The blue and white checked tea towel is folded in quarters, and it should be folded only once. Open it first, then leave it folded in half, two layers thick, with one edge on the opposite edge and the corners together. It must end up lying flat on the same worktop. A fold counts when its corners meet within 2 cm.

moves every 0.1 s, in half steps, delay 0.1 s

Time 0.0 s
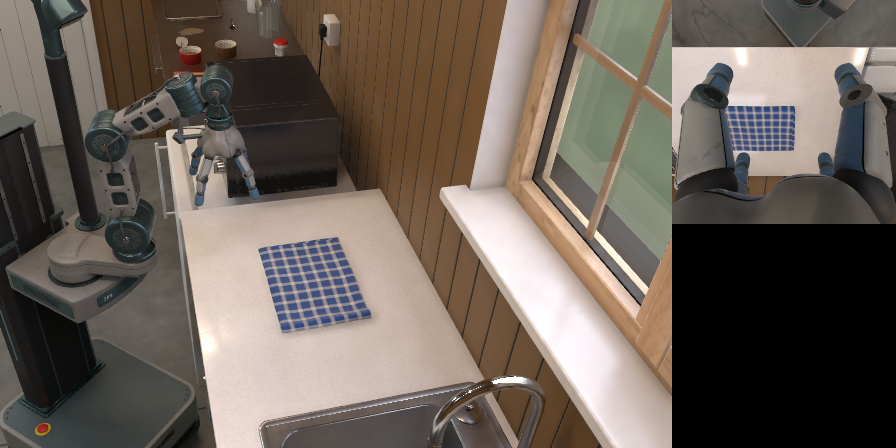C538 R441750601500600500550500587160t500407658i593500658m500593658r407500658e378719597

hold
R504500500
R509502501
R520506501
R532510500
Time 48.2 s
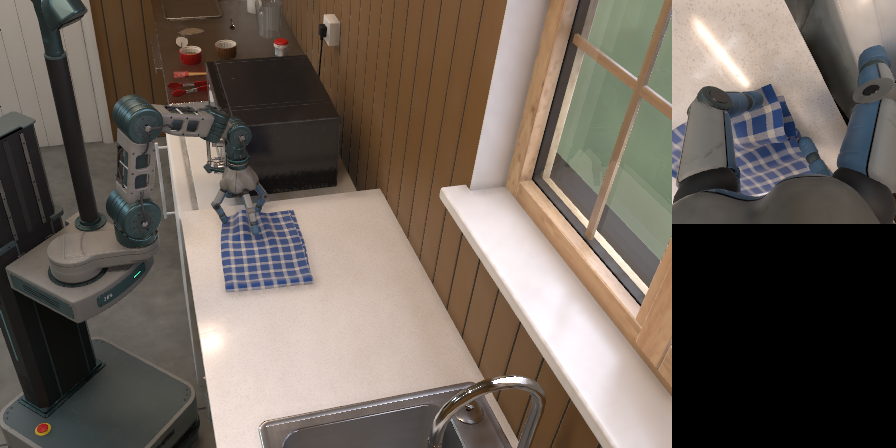C538 R445813651503599490590502544071t500453657i613500647m500543656r387500647e389720619

Rt500502500i497500502r503500502
Ri501500500m500500501r499500500
Rt500501501i505500498r496500498
Ri507500496m500501501r494500496
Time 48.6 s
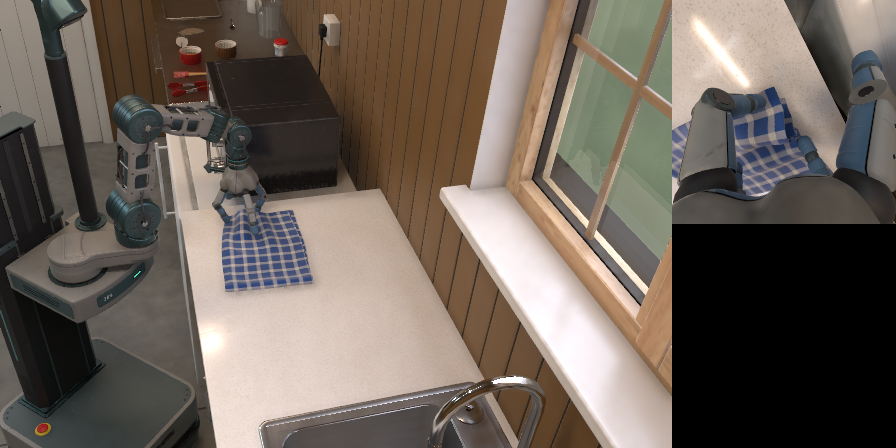C538 R445813651503599490590501544068t500455657i610500649m500542656r389500649e389720619

R500502500500500504500i506500495r494500495
R500500500497500508500i505500496m500500501r494500496
R501500502495500508500i506500495r495500496
R501502502497500508500
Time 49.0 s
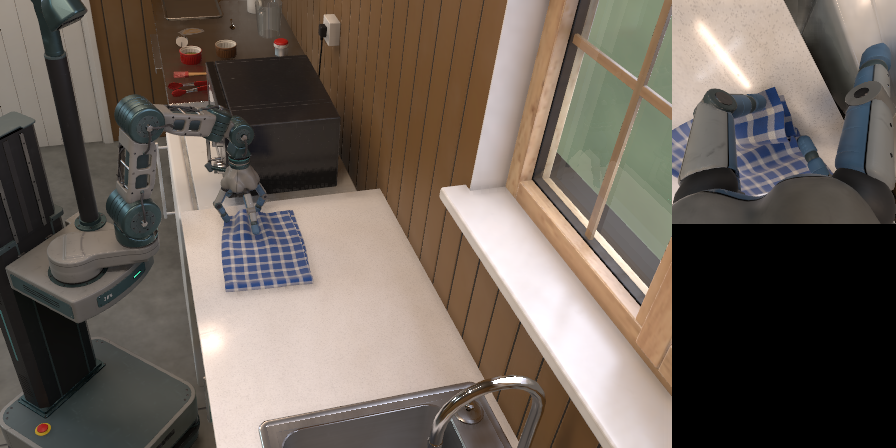C538 R445813651501599489590504544068t500456658i618500644m500543657r382500643e390720620

R505504502498500505500t500501500r498500498
R508506503i502500498r497500498
R508506505
R508506503502500499500t500501500m500502501
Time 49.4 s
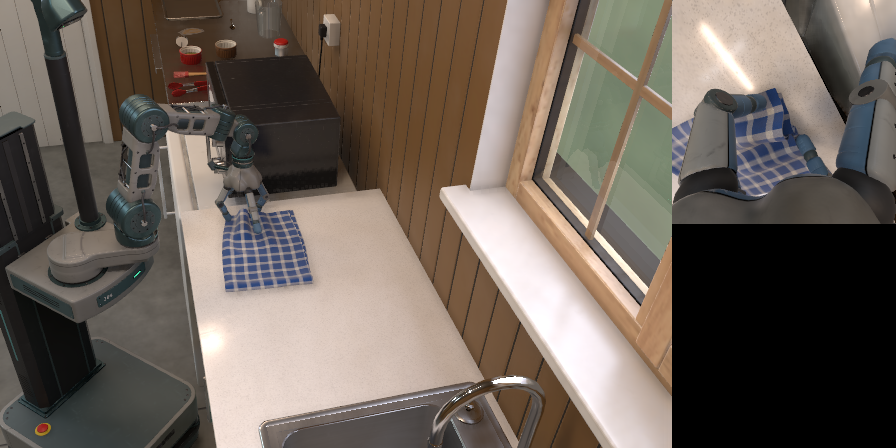C538 R446813651498599488590507544063t500456658i622500640m500538656r378500640e393721622

R505506502503500497500t500502500i501500499
R502506499502500495500r499500499
R500506500502500495500m500503502
R500504500502500495500t500501500
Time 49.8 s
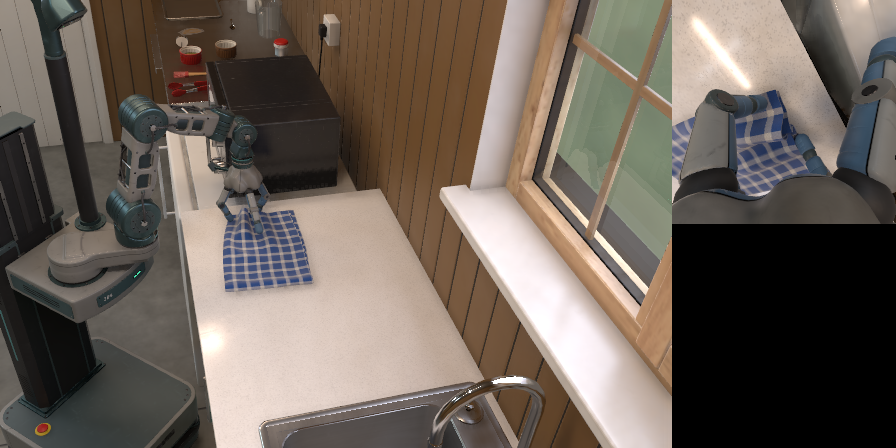C538 R447813652502599490590503544061t500458657i623500639m500537656r377500640e391720621

Ri499500500
R502504499501498497500t500502500
Rm500501500
hold
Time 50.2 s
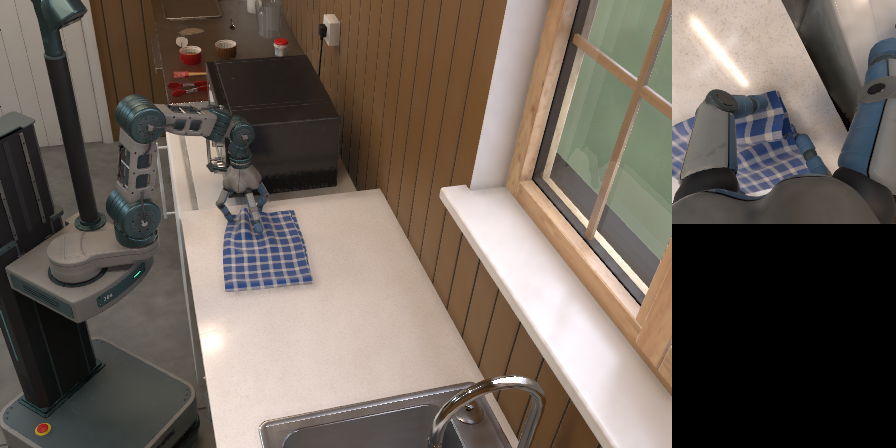C538 R447813652503599491589501545061t500459657i622500639m500539657r377500639e391720620

Ri501500499
Ri502500499
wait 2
Ri499500501
R501504502500502500500
R501506502
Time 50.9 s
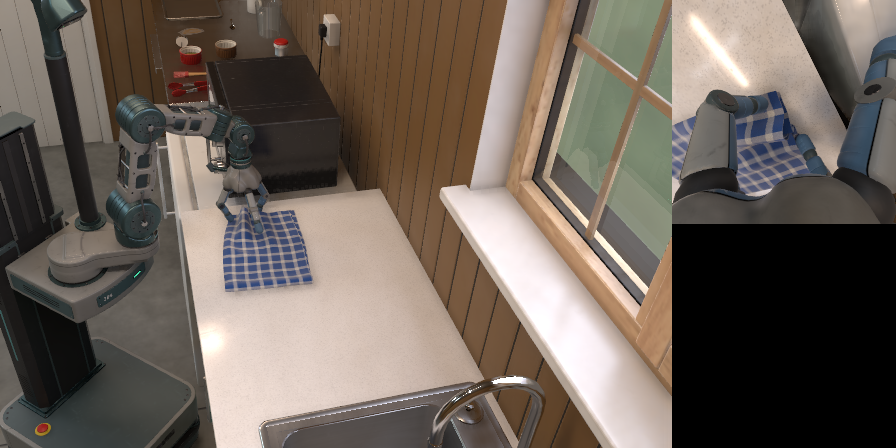C538 R447813652503599491589501545061t500459657i624500639m500539657r377500639e391720620

hold
R502506499
hold
R499506498t500497501m500504502
R494504496t500480504m500522505r499500499
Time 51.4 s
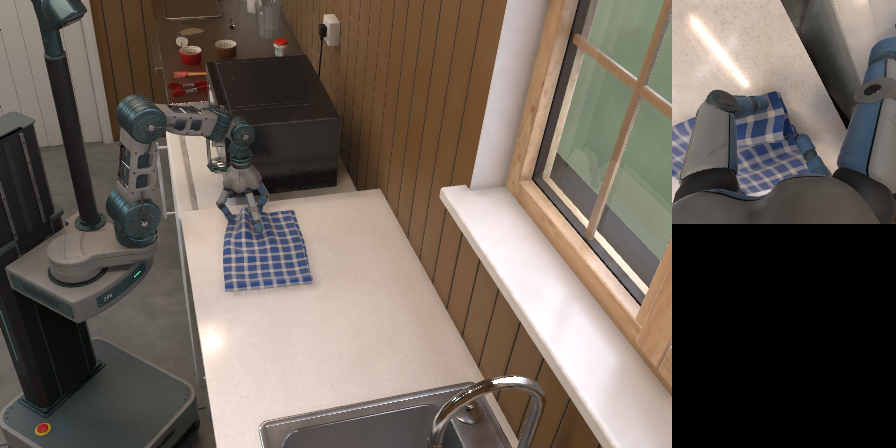C538 R447813652503599490590502544061t500459657i623500639m500539657r377500639e391720621

R489504494t500458503i501500499m500545503
R486506491t500454500m500551500r499500499
R486510491501498497500t500463495m500547494
R486508492t500476493i501500499m500535490
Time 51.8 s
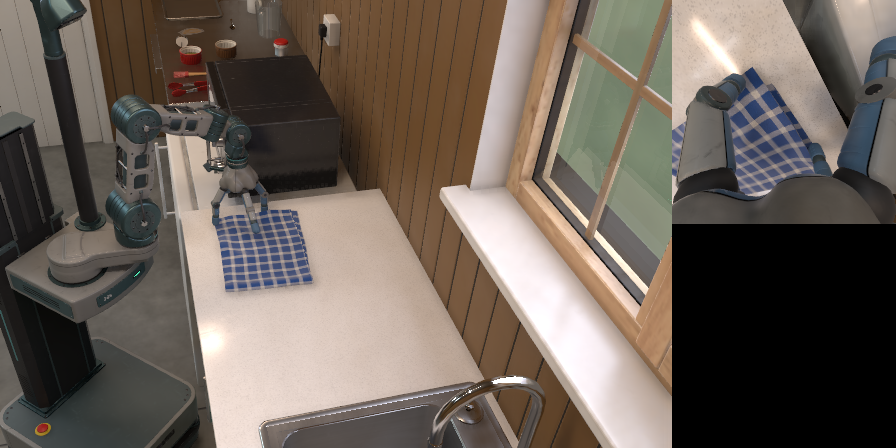C538 R445812651504600491590500544143t500416660i623500639m500578661r376500639e389720619

R484504493t500492497m500523490
R486500492t500501500m500507497
R492500495t500505502m500494503
R497504497m500490505
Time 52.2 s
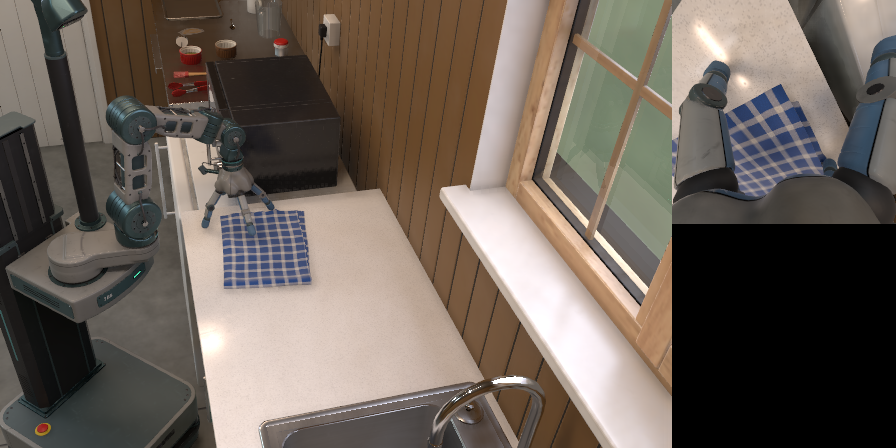C538 R442813649505600491589500545160t500405657i624500638m500602653r376500638e386719616

R499506498m500491504
R499506498
R499508498m500495502
Rm500495502
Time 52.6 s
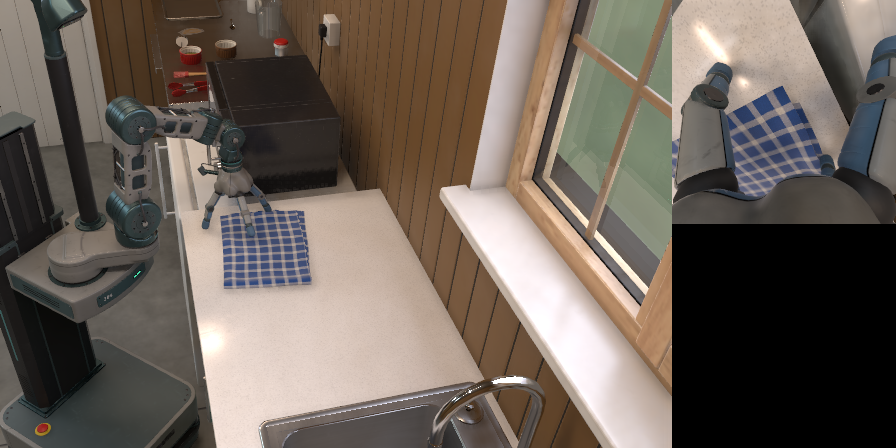C538 R442814649505600491589500545160t500406657i624500638m500597656r376500638e386719616

Rm500494502
Rm500493502
Rt500502500m500493503
Rm500493503
R499502498t500502501m500492504
R500496500
R500488500499498503500t500502501
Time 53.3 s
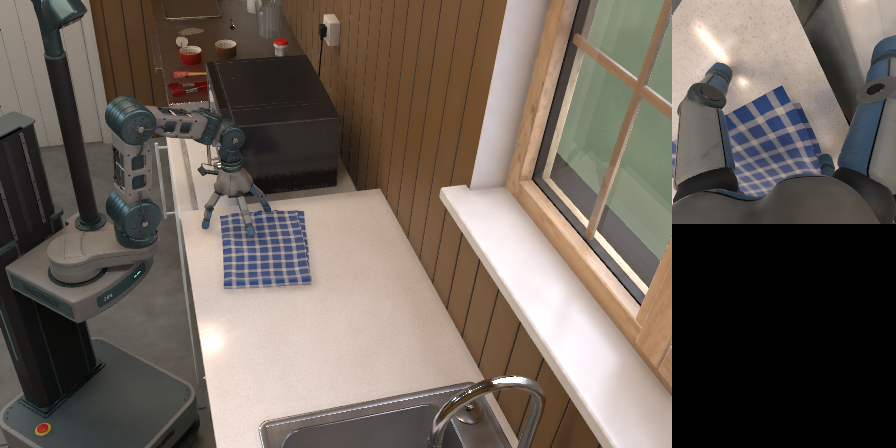C538 R442813649505600491589499545160t500406657i624500638m500593658r376500638e385719616

R497480499499496503500t500506500m500491501
R497476497501492502500t500505500m500497499
R497474499501486502500t500508499m500495498
R497480499501482502500t500502501m500499500
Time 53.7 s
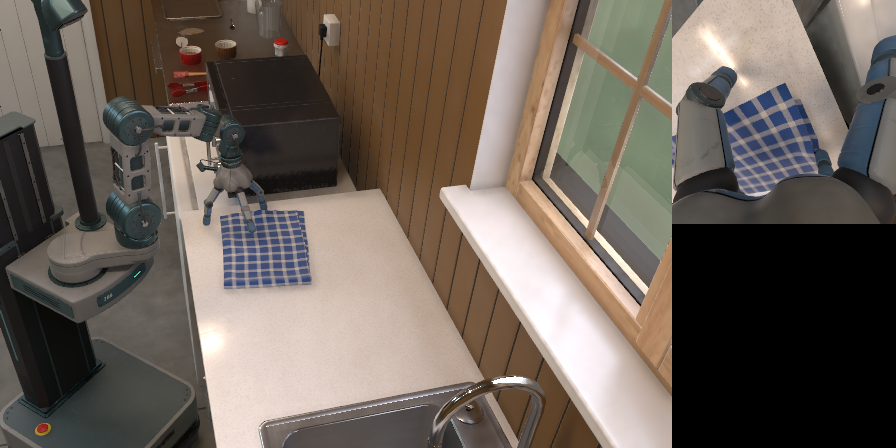C538 R441810649504600492587500549155t500412658i624500638m500586659r376500638e384719615

R495486498501480502500t500510502i496500504m500486503r502500502
R494492496501478502500t500508500i500500501m500493500r500500499
R494498496501476502500t500509499m500492499
R492500497501474502500t500507498i502500498m500495497
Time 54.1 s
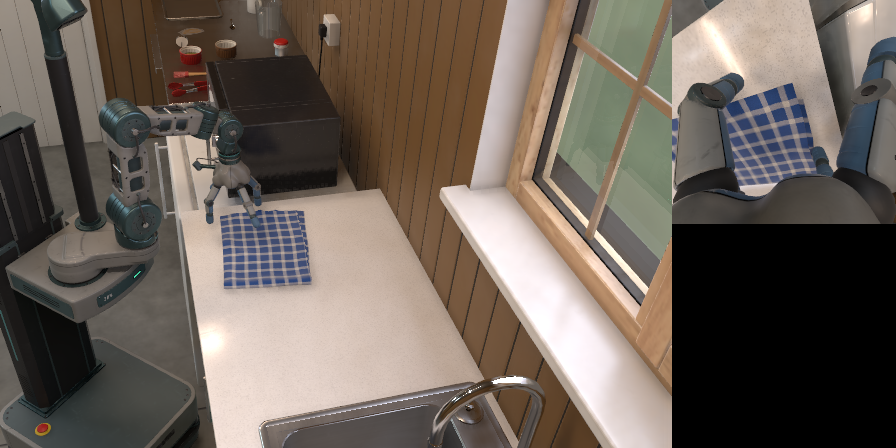C538 R440807648504600493579501562135t500423659i623500639m500577659r377500639e383719613

R492500497501472502500t500510499i501500499m500493498
R492500497501470502500t500511500m500490499
R492500497501468504500t500512500m500488500
R492500497501468504500t500512500m500487500
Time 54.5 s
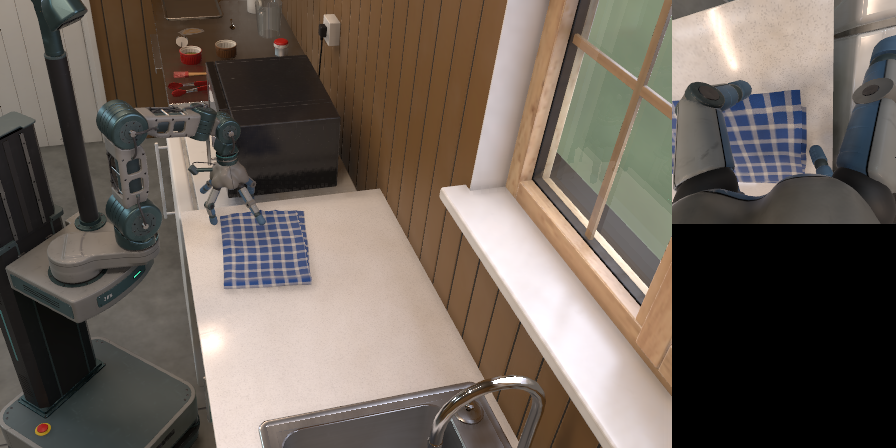C538 R438807647504600495561502579111t500436658i624500638m500566657r376500638e382719610

R492500497501466504500t500512500m500488500
R492500497501466502500t500512500m500488500
R492500495501466502500t500512500m500488500
R492500495501466504500t500512500m500488500
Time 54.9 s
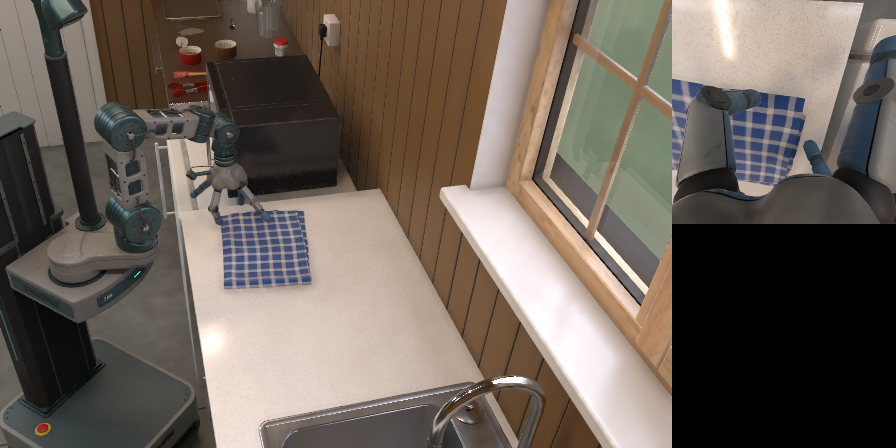C538 R437807647503600496542502591085t500449658i624500638m500554657r376500638e382719608

R494500496501468504500t500512500m500488500
R494500496501468504500t500512500m500488500
R492500497503470501500m500488500
R492500497503472501500t500511500m500488500
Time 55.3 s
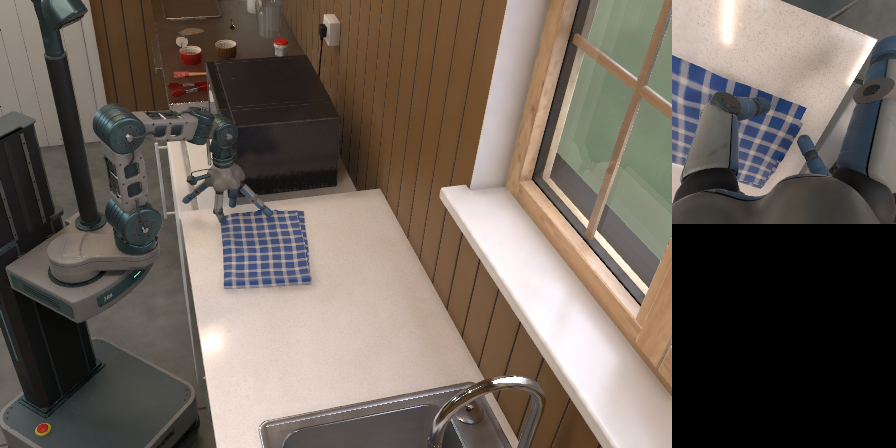C538 R435807646502600498517501599053t500466658i624500638m500538657r376500638e381719604

R492504497501472502500t500505500m500488500
R494508496501474504500t500505500m500495500
R495512498501476504500t500503500m500495500
R495512498501478502500t500506498i498500502m500494497r501500501
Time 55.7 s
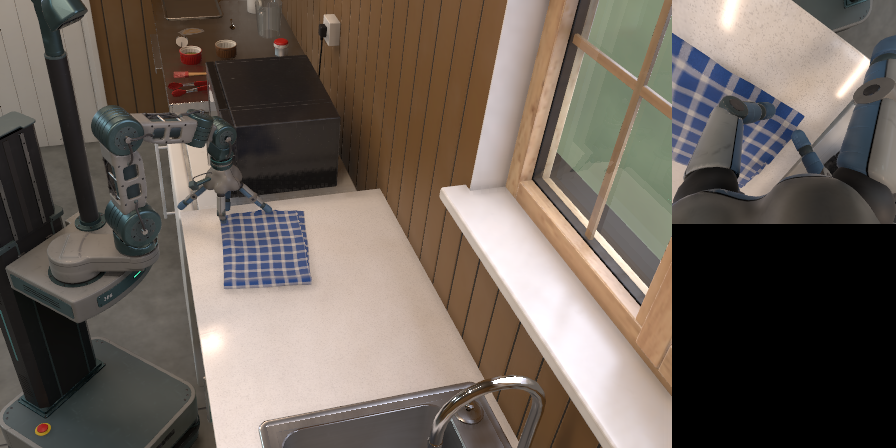C538 R434808645500600499499501600038t500472658i624500638m500529658r376500638e381719603

R495512498501480502500t500501500i500500499m500498500r500500499
R495510498501484502500i500500499r500500499
R497508497500488500500i501500499r499500499
R497504499500492500500
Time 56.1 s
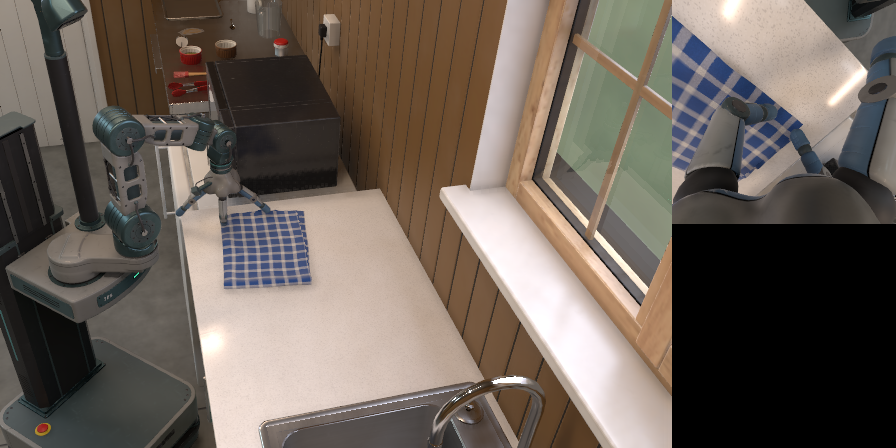C538 R433811645499600500485500599033t500474657i624500638m500526657r376500638e382719603

hold
hold
hold
R502502499
R502506499
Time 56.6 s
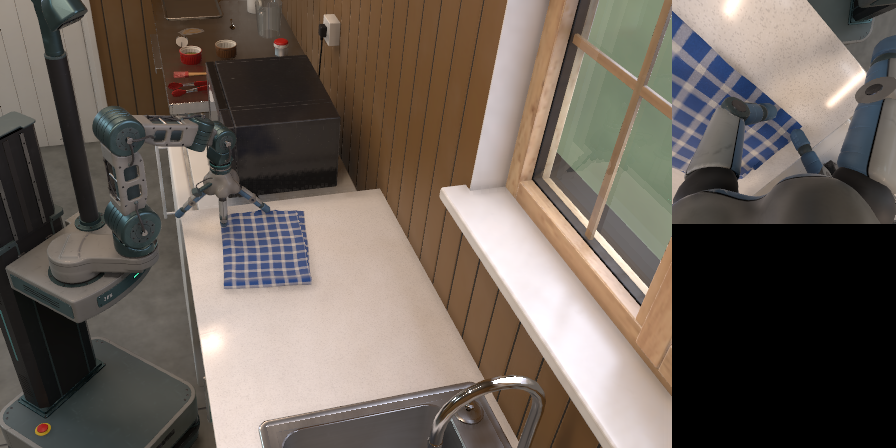C538 R433811645499600500483500599034t500474658i624500638m500526657r375500638e382719602

R502506499
R502506499
R502504499
hold
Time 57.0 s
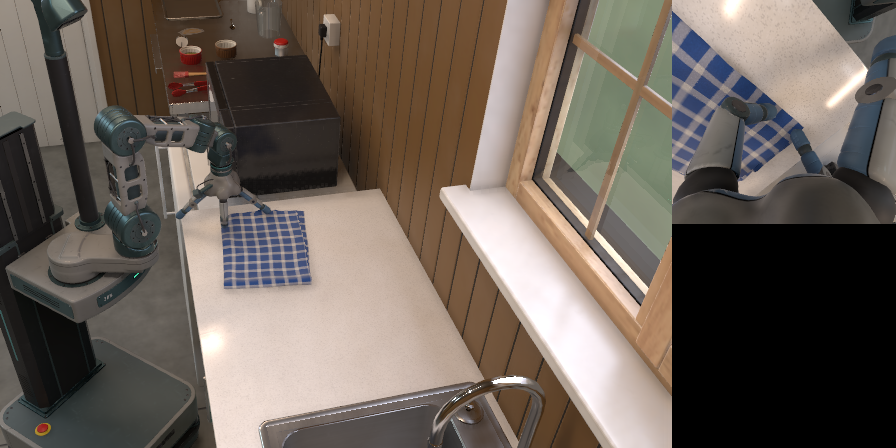C538 R433812645499600500483500599034t500474658i624500638m500526657r376500638e383719603

hold
R500500500
R500502500
R500504500
R500504500
R500506500
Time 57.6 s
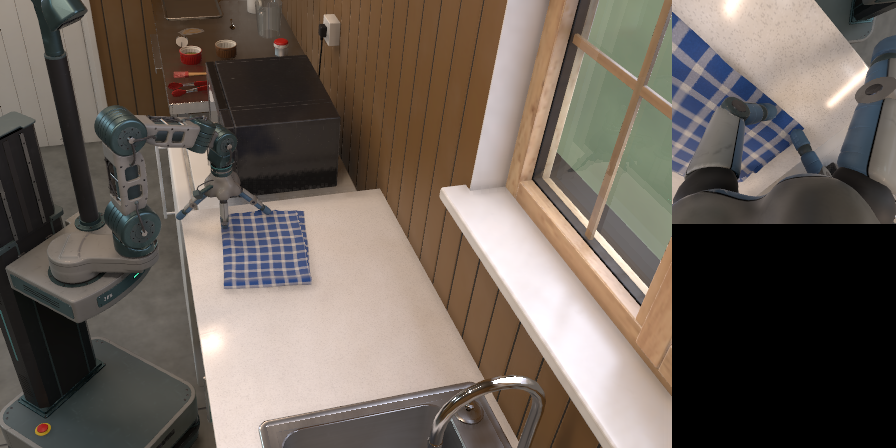C538 R433813645499600500483500599033t500474657i624500638m500526657r376500638e383719603

hold
R500504500
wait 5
Rt500502500m500498500
Rt500505500m500495500
hold
Rt500505500m500496500
Rt500504500m500496500
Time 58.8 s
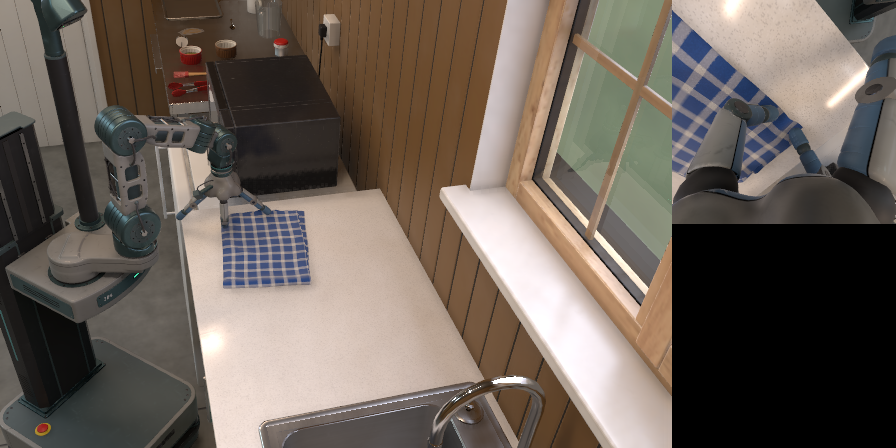C538 R433813645499600500483500599026t500478657i624500638m500522657r376500638e383719603

Rt500504500m500496500
Rt500504500m500496500
Rt500504500m500496500
Rt500504500m500496500
